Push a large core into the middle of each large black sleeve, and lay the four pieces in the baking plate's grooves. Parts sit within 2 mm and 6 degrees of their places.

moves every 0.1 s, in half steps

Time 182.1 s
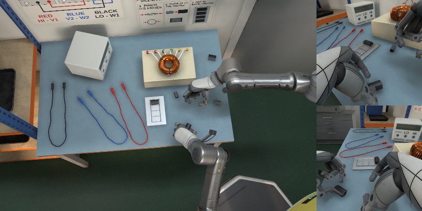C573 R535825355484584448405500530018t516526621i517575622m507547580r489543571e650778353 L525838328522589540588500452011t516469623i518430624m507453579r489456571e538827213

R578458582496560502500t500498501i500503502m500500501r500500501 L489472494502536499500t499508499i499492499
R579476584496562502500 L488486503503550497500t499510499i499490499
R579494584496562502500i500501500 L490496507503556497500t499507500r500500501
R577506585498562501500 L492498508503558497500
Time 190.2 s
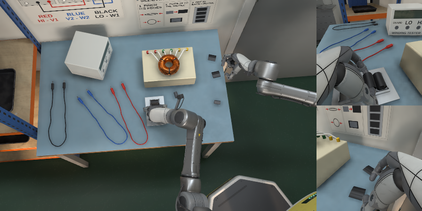C573 R571836398444582487477500597020t515525622i517576623m507547580r489543571e683800336 L489842355493585552599500513015t516471622i518427623m507453580r489456571e525811244

L500510496
hold
hold
Lt500501500
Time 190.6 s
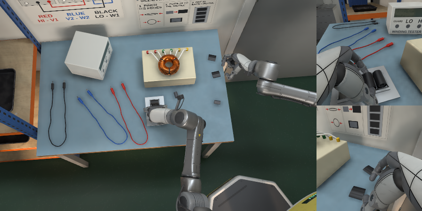C573 R571836397444582487477500597020t515525622i517576623m507547580r489543571e683800336 L490843355493585552599500513014t516471622i518427623m507453580r489456571e525811244

Lt500503500i500498500
L499498498t499507500i499495500
Lt498512500i499492500
L501496497t498512501
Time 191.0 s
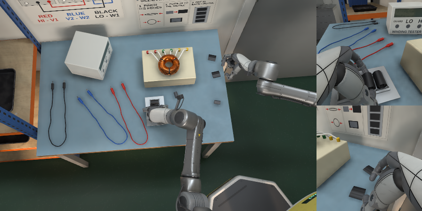C573 R571836397444582487477500597020t515525622i517576623m507547580r489543571e683800336 L489843355493585552599500513025t515478621i517421623m507453580r489456571e525811244

L501496497t498510501
L498494496t500502500i500498500
L498488496t501497500
L499474487500502500500
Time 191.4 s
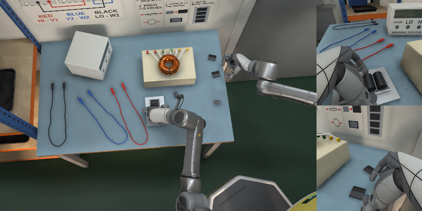C573 R571836397444582487477500597020t515525622i517576623m507547580r489543571e683800336 L489842355493585552599500513031t514483622i517419623m507453580r489456571e525811244

L500464478
L499466468502506499500
L498474464502506499500t500499500
L498486475500504500500
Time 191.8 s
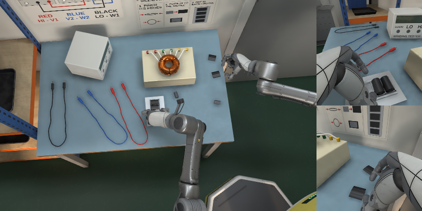C573 R571836397444582487477500597020t515525622i517576623m507547580r489543571e683800336 L489835349495585553600500509028t515480622i517418623m507453580r489456571e523813239

L500494489500502500500
hold
hold
L523494508500496500500i500502500
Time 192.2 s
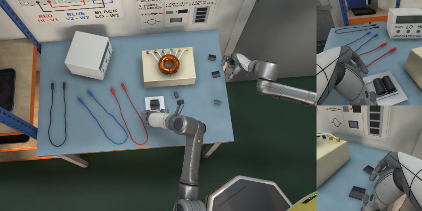C573 R571836397444582487477500597020t515525622i517576623m507547580r489543571e683800336 L489835348495585553600500509028t515480622i517418623m507453580r489456571e523813238

L549490518503490501500t500497500i500505500e523494534
L576490531503484501500e523486549
L585494536503482501500i501505500e533484558
L585502536503482501500t501496500e551490559
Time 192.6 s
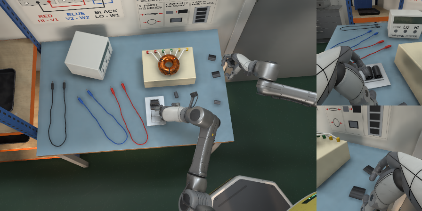C573 R571836397444582487477500597020t515525622i517576623m507547580r489543571e683800336 L502834354490584553598500519023t515477622i517424623m507453580r489456571e528811246

L576506531502486499500t501496500
L560508525502488499500t500498500i500502500
L544508516502492499500t500495499i500507499m500500498r500500498
L523506508t500499500i500501500m499500500r500501500
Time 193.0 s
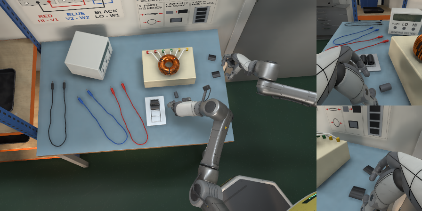C573 R571836397444582487477500597020t515525622i517576623m507547580r489543571e683800336 L516836360485583554596500528015t516472622i518429623m507453579r489456570e538811254

L509500501500498500500i500498500m500500501r500500501
Lr500500501
hold
R497498497 L498500501
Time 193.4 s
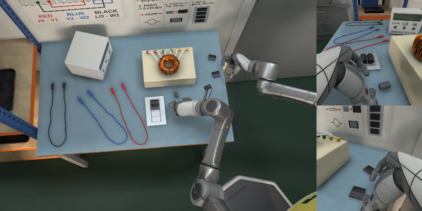C573 R571836397444582487477500597020t515525622i517576623m507547580r489543571e683800336 L516836360484583553596500528017t516473622i518426623m507453580r489457572e540810255

R480506493 L492508516
R464516491 L488516533
R459528491 L487528536
R466534492 L490534528502498499500
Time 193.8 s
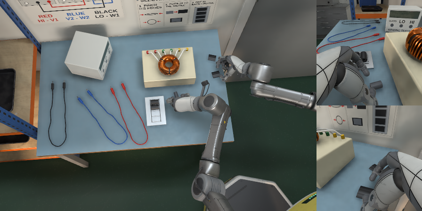C573 R564841396444582486477500597020t515525622i517576623m507547580r489543571e677802335 L514841367484583553596500528017t516473622i518426623m507453580r489457572e541807259

R480534493 L495532515
R493526494 L500526504
R500514496 L499514498
hold
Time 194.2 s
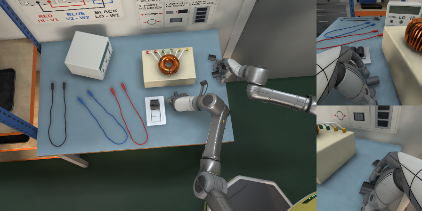C573 R562845396444582487477500597020t516525622i517576623m507547580r489543571e674805333 L514845368484583554596500529017t516473622i518426623m507453580r489457572e543806261

hold
hold
Rt500503500i500497500 Lt500497500i500503500
R499498498t501507500i500494500 Lt501495500i500504500
R499496498t502510500i501491500 Li500504500
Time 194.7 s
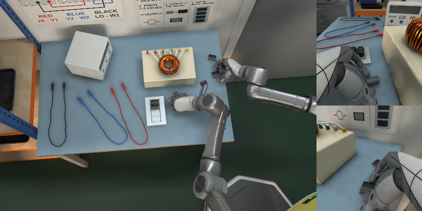C573 R562845396444582487477500597014t516530622i518572623m507547580r489543571e674805333 L514845368484583554596500529013t516470622i518429623m507453580r489457572e543806261

R499494498t500501500i500498500 L498498496t501495500i501504500
Rt500504499i501495498m500500498r500500498 Lt501496500i501504500
R501494497i501495498m500500496r500500497 Lt501496500i501504500
R501492497t500506499i501494499r500500497 Lt501496500i500504500
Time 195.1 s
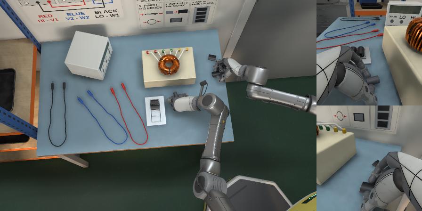C573 R562845396444582487477500597011t517531622i518570623m507547578r489543570e674805333 L514845368484583553596500529007t517466622i519433623m507453580r489457572e542807261

R499494498t500505499m500500497r500500497 L499492498t501496500i500504500
R499496498t500505499i500496499m500500497r500500497 L500468496501504502500t499500500i499500500e483494501
R498492496t500505499i500496499m500500497r500500497e499492507 L499436492503510501500t500498499i500503498m500500499r500500499
R492470486499500503500t500505499m500500497r500500497e500490511 L495410483502522499500t500495498i501506497m500500496r500500497
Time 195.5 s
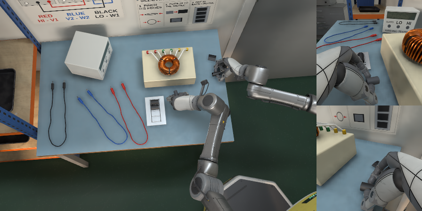C573 R562843396444582487477500597004t517536621i519565622m507547573r489543565e674804334 L514837368486582555597500524005t517464622i518434623m507453580r489457571e539806260

R481448471498500505500t500503500m500500497r500501497 L492398475504536500500t500493498i501507497r500500497
R465450443498500510500t499501500i500499500m500500497 L489398468506546500500t500493498m500500496r500500497e417500446
R449466420498500516500m500501499r500502499 L488408466506550500500t500493498i501506498m500500497r500500497e411492442
R438480405495500519500i500498500m500501501r500501501 L488428466506554500500t500493498i501507498m500500497r500500497e416490440
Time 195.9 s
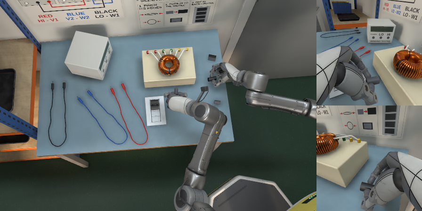C573 R554834383437576486477500597004t517536622i519565623m507548571r489545563e673807331 L512817362505580559600500492003t517463622i519435623m507453575r489457567e524807249

R435488402495500519500t500502500m500500502 L488448466506554498500t500493498m500500497r500500497e425490436
R436496401495498519500t500502500i500498500 L489466468506554498500t500493498i501507497m500500497r500499497e427488431
R437500403496498521500m500500501r500499501 L489478468507554497500
R437508403496500521500t500503499m500500501 L489492468507556495500t500493498m500500497r500499497
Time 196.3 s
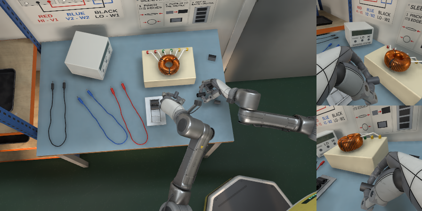C573 R540833364427566483477500597004t517536622i518565624m507547572r489545564e666817319 L511811356528578556590500455003t517463622i519435623m507453571r489456563e509805235

R438514405495500519500t500502499e453542420 L489500468505556496500t500493498m500500497
R442522414494500518500m500500502r500500501e456534425 L489510468505554496500t500493498m500499497r500499498
R450526428495500515500m500500502r500500502e464522441 L491520469507554495500t500493498
R465532452498500510500t499501500i500499500m500500503r500500502e477510471 L491536469506556493500t500493498m500499499r500498499
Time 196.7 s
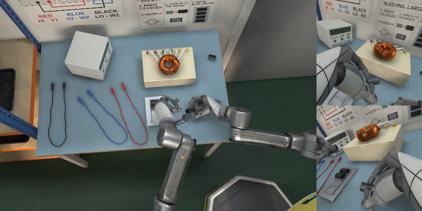C573 R528838347420557481477500597004t517536622i518565624m507547574r489544566e657824303 L510815349550575543566500425004t517463622i519435623m507452568r489454561e497798222

R477530477r500500502e484504487 L489552470504554494500t500493498
R491520495499500503500m500500502r500500502e491502495 L488574472504552494500t500493498
R499508498t500501500m500500502 L490590476504548494500t500493498
Rr500499502 L496590480504540494500t500493498
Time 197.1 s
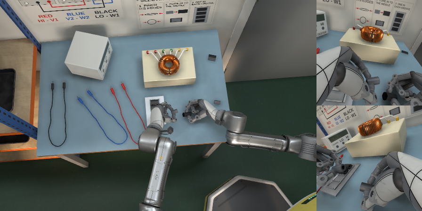C573 R526842345419556481477500597004t517536623i518566624m507547577r489544568e655825301 L509831343565572524535500406004t517463622i519435623m507452568r489453560e487787218

Rm500500502 L505578485503532497500t500493498
L517554495501518497500t500493498
L527532502500508500500t499493498
Rt500501499 L521514504t499493498
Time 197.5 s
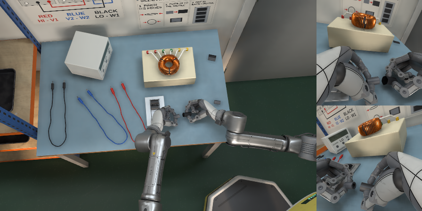C573 R526842345419556480477500597004t517536623i518566624m507547578r489543569e655825301 L512841342569570517523500403004t517463622i519435623m507452568r489453560e488787222

Rr500500501 Lt499493498
Lt499493498
Rt500501500 Lt499493498
Lt499493498
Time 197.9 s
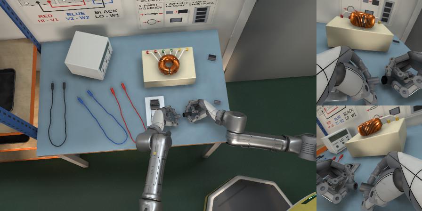C573 R526842345419556480477500597005t517535622i518566624m507547578r489543570e655825301 L513842342569571517523500403004t517463622i519435623m507452568r489453560e489788223

L504498498t499493498
R504496500 Lt499493498
Lt499493498
Lt499493498
Lt499493498
Lt499493498
Lt499493498
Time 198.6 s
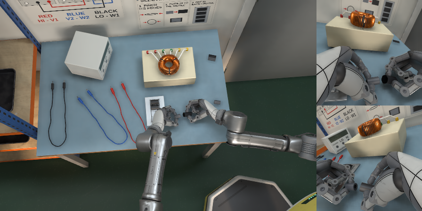C573 R526842345419556480477500597005t517535623i518566624m507547578r489543570e655825301 L513842342569571517523500403004t517463622i519435623m507452568r489453560e489788223

L506496500500498500500t499493498
L513494501500494500500t499493498
L518494501500494500500t499493498
L518496501t499493498
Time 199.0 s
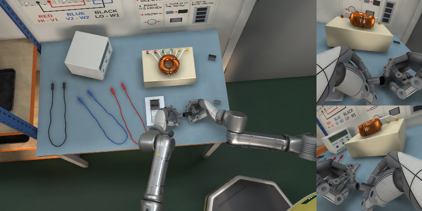C573 R526842345419556480477500597005t517535623i518566624m507547578r489543570e655825301 L515841343568571519526500403004t517463622i519435623m507452568r489453560e489788222

L513498501t499493498
L509500501t499493498
L504502500t499493498
R502498499501500497500 L504506498501500502500t499493498
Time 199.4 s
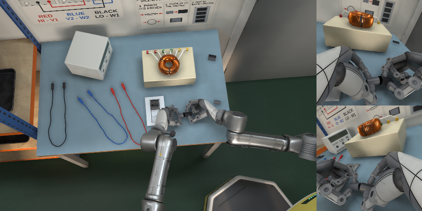C573 R526842345419556480477500597005t517535623i518566624m507547578r489543570e655825301 L516841343568571519526500403004t517463622i519435623m507452568r489453560e489789222

R500498500502500490500 L504508498500500504500t499493498
R497498499506500482500e487484531 L504508498499500509500t499493498
R495500498507500475500 L502506499497500512500t499493498
R497500499507500471500e474476546 L502504499497500512500t499493498
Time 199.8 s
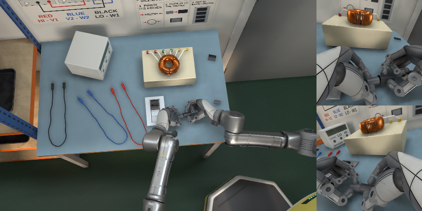C573 R525843345428567483477500597005t517535623i518566624m507547578r489543570e653823306 L516844343563575518526501403004t517463622i519435623m507452568r489453560e490790222

R495500498506498469500e471472549 L504504500497500514500t499493498
R495500498506498469500e468468548 L506504500497500514500t499493498
R497500497507500475500 L506500500498500512500t499493498
R499500498504500483500 L506498500499500507500t499493498
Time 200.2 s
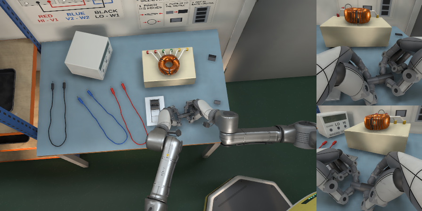C573 R525844345442580486477500597005t517535623i518566624m507547578r489543570e648818314 L516845343557581516526501403004t517463622i519435623m507452568r489453560e490790222

R499498498502500490500 L509496501t499493498
L512496502t499493498
R502500499 L512496502t499493498
L512496502t499493498
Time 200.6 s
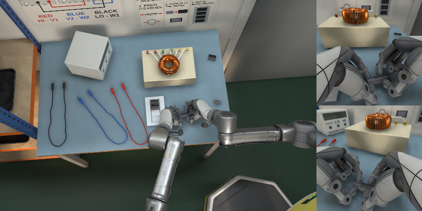C573 R525844345444582487477500597005t517535623i518566624m507547578r489543570e646817315 L518845343556581516526501403004t517463622i519435623m507452568r489453560e491791223

L509496501t499493498
Lt499493498
Lt498493498
Lt498493498
Lt498493498
Lt498493498
Lt498493498
L506496500t498493498
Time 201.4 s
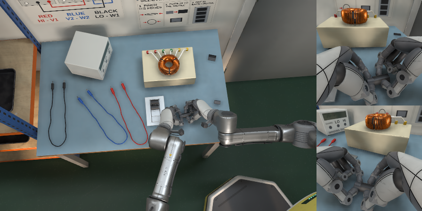C573 R525844345444582487477500597005t517535623i518566624m507547578r489543570e646817315 L519845343556581516526501403004t517464622i519435623m507452568r489453560e491791223

Lt498493497
Lt498493497
Lt498493498
Lt498493498
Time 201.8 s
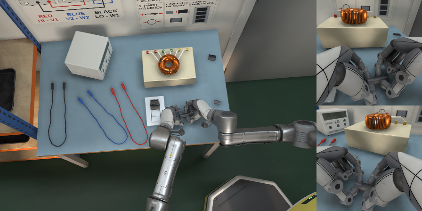C573 R525844345444582487477500597005t517535623i518566624m507547578r489543570e646817315 L519844343556581516526501403004t517463622i519435623m507452568r489453560e491791223

Lt499495499i501505498
Lt499498499i500502499
Lt500500499i500499500
Lt500501500
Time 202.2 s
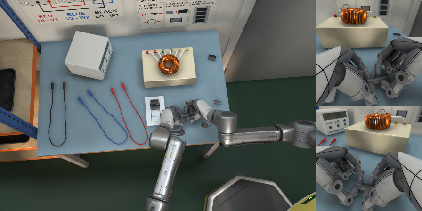C573 R525844345444582487477500597005t517535623i518566624m507547578r489543570e646817315 L519844343556581516526501403005t517464622i518434624m507452568r489453560e491791223

Lt500501500
Lt500501500i500499500
Lt500503500i500497500
Lt499507500i499493500m500501504r500501503
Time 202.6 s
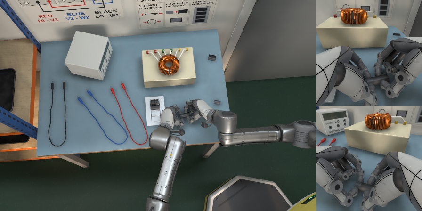C573 R525844345444582487477500597005t517535623i518566624m507547578r489543570e646817315 L519844343556581516526501403008t517466622i518432624m507452568r489453560e491791223

Lt499510500i499491500m500502507r500503506
Lt498511500i498490500m500502508r500503507
Li499493500m500500507r500502507
Lm500499505
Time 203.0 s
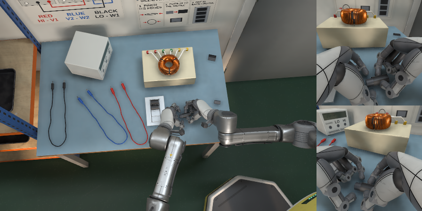C573 R525844345444582487477500597005t517535623i518566624m507547578r489543570e646817315 L519844343556581516526501403024t515478622i517421624m507454577r489457568e491791223

Lr500500503
hold
L503498501m499500501
L500500504497510503500
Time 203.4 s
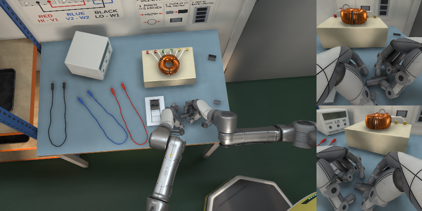C573 R525844345444582487477500597005t517535623i518566624m507547578r489543570e646817315 L519844344556581516526501403026t515479622i517420624m507453579r489457571e491791223

L497500508496524506500m500500501
L491498515496538506500
L488496518497546503500
L491496525500550500500
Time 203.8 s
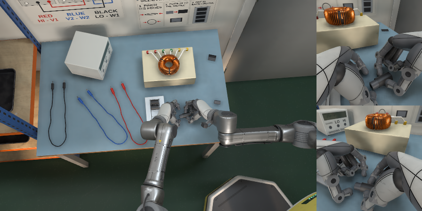C573 R525844345444582487477500597005t517535623i518566624m507547578r489543570e646817315 L517845346556583499498500400026t515479622i517420624m507453580r489457571e489782234

L499496529500548500500
L507496523500538500500
L513496514500524500500
L516496508
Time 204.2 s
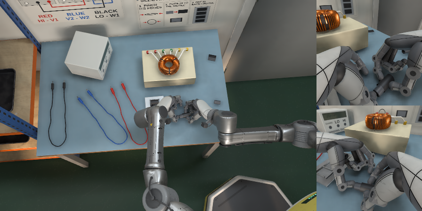C573 R525844345444582487477500597006t517534623i518566624m507547578r489543570e646817315 L518845350555583486475500403027t515479622i517420624m507453580r489457571e496780249

L519496505
L519496503
L516498502
hold
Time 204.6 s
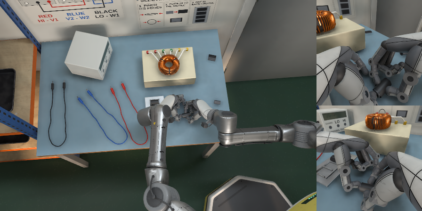C573 R525844345444582487477500597006t517534623i518566624m507547578r489543570e646817315 L521845351554583486475500403027t515479622i517420624m507453580r489457571e497780251

R502498499
hold
hold
hold
Ri500499500 L493496494t500501500i500499500
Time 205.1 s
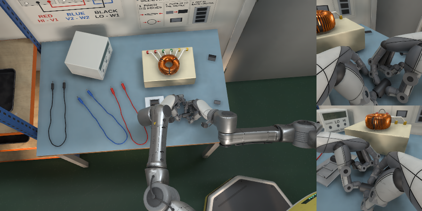C573 R525844345444582487477500597006t517534623i518566624m507547578r489543570e646817315 L521845351554583486475500403027t515479622i517420624m507453580r489457571e497780251

Rt500501500 L482490493
R502496499t500499500i500501500 L472468490
R504492500 L469438489501496502500
R509480501t500499500i500501500 L480406489503486503500e450458458
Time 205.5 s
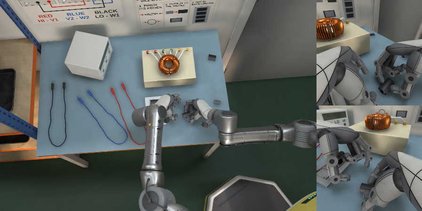C573 R525843345444582487477500597007t517534623i518567624m507547578r489543570e646817315 L516839350554583487476500403028t515480622i517419624m507453580r489457571e493777248

R514466503t500499500i500501500 L497384488507476501500e440450436
R525450513500502500500t499497500i499503500e513486525 L507374486509470501500e444446435
R534438529500504500500t499494499i499506499m500500501e518482533 L510374487509466501500
R542432554500510500500t499492499i499509499r500500501e518478538 L512380486506458500500
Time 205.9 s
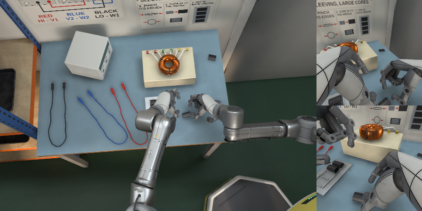C573 R529834348444582487478500598012t516530623i518570624m507547579r489543570e649815319 L515814348553584502496505400028t515480622i517419624m507453580r489457571e481766234

R549432579500516500500t499490499i499510499m500500501e520476542 L515388485506450500500e472476444
R556442596500518500500i499508500e522474541 L519410483506444498500
R558458601500520500500e526476537 L522434484507442495500
R560472607501522502500e527478532 L521456487505440496500
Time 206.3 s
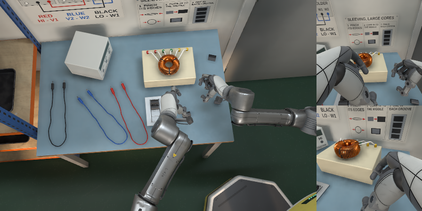C573 R540823367443582494490500600027t515521622i517581623m507547580r489543571e654810327 L518795346549584525534509406028t515480622i517419624m507453580r489457571e477765223

R563486608501522502500e527482528 L519472488505438496500
R564498610500522500500e525484522 L517484489502436495500
R563508608500522500500e521484519 L518494486502438495500
R560520607501522502500e517486515 L519504488500438496500
